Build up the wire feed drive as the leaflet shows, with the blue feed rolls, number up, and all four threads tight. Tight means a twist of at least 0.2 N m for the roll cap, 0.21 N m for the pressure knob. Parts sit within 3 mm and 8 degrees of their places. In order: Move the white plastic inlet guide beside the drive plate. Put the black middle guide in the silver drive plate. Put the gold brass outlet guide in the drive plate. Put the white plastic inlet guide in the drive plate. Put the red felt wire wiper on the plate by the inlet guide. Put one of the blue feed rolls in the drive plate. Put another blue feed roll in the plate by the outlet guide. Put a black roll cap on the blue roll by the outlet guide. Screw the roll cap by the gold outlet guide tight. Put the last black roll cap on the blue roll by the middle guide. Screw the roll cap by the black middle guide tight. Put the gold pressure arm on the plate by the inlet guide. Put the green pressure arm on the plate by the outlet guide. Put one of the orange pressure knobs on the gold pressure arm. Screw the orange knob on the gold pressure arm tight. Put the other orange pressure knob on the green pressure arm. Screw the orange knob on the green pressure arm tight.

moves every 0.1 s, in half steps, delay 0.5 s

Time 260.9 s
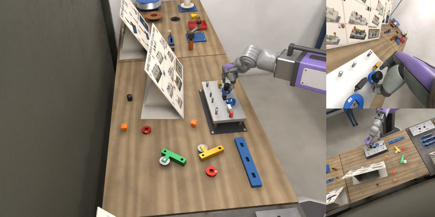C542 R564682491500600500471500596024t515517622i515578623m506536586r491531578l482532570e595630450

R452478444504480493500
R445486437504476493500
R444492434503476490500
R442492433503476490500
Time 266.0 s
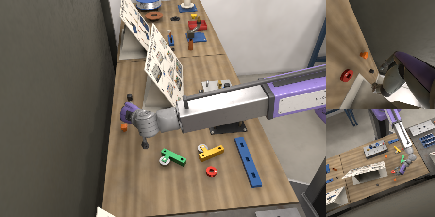C542 R465683450523558579404499528025t515517622i515578623m506536587r491532578l482532570e505646409

hold
hold
hold
R500500507
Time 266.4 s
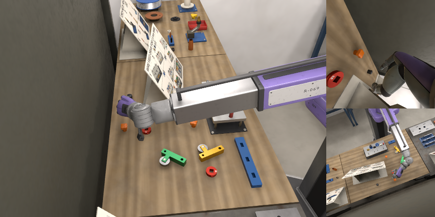C542 R463683454523557579404499528025t515517622i515578623m506536587r491532578l482532570e504646412

R498502515
R495506525
R492510530
R489514538
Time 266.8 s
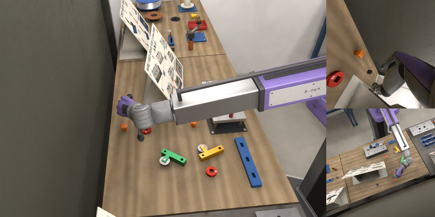C542 R463683454523557579404499528025t515517622i515578623m506536587r491532578l482532570e504647412

R489516542
R488516544
R488514544
R488514547
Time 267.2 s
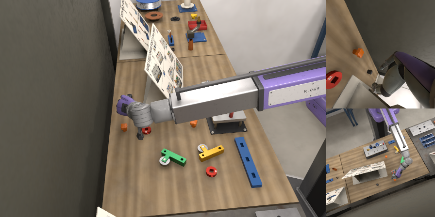C542 R462684458523557579404499528025t515517622i515578623m506536587r491532578l482532570e502648415

R487516548
R488518547
R490516545
R490514545
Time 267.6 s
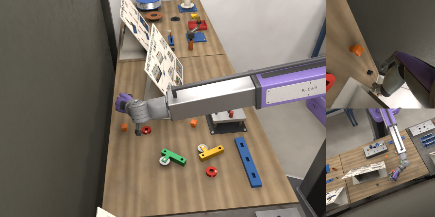C542 R459688466523557579404499529025t515517622i515578623m506536587r491532578l482532570e499651422

R490514545
R491516546
R492518544
R492518544
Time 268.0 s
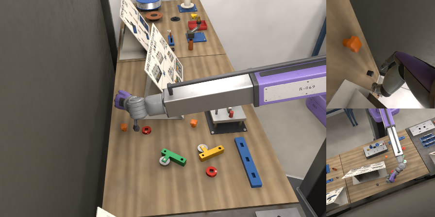C542 R456692476523557579404499529025t515517622i515578623m506536587r491532578l482532570e497654430

R492516542
R492516537
R492514533
R496508523
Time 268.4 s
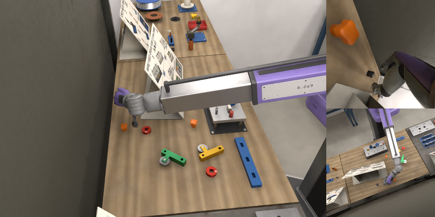C542 R454695485523557579404499529025t515517622i515578623m506536587r491532578l482532570e494657438

R499504513
hold
hold
R502498501
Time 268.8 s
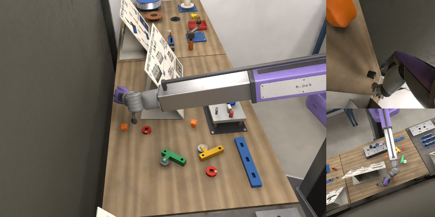C542 R452699492523557579404499529025t515517622i515578623m506536587r491532578l482532570e492661445

hold
hold
R502498501
R501498503
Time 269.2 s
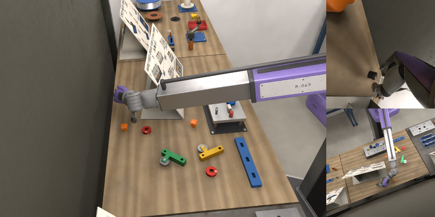C542 R451700494523557579404499528025t515517622i515578623m506536587r491532578l482532570e492662446

R501500505
R501502510
R501506510
R501506510
R501506510
R502504513
R501504510
R501504510
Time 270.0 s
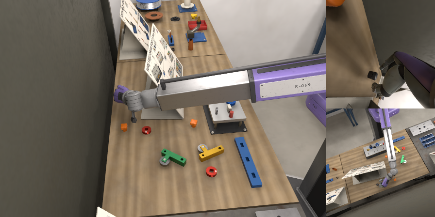C542 R451700495523557579404499528025t515517622i515578623m506536587r491532578l482532570e491662448

R501506510
R503506511
R503504511
R503504511
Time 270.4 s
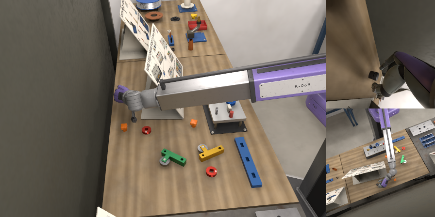C542 R451702498523557579404499528025t515517622i515578623m506536587r491532578l482532570e491664449

R501502510
R503502507
hold
R502498501
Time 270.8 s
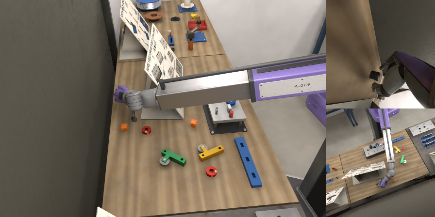C542 R451703499523557579404499528025t515517622i515578623m506536587r491532578l482532570e491665451

hold
hold
hold
hold
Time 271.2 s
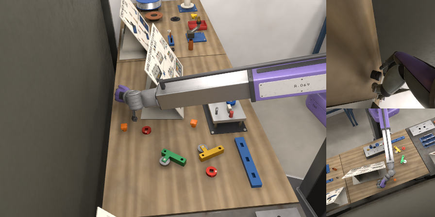C542 R451704501523557579404499528025t515517622i515578623m506536587r491532578l482532570e491666452

hold
Rt500501500
Rt500504500i500497500
hold
Rt500504500i500496500
Rt500503500i500494500
Rt500503500i500493500
Rt500503500i500493499
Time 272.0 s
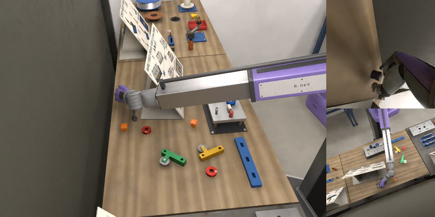C542 R451704501523557579404499528023t515518622i515577623m506536587r491532578l482532570e491666452

Rt500504500i500493499
Rt500504500
Rt500504500i500500501
Rt500501500i500503501
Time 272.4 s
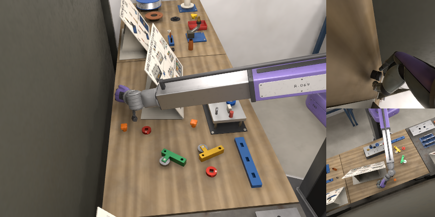C542 R451704501523557579404499528015t515523622i515570623m506536587r491532578l482532570e491666452

Rt500505498i500498499m500499498r501499498l501500499
Rt500512497i501489498m500498496r501499496l502499496
Rm500498496
Rt501510497m500498496r500499496l502499496
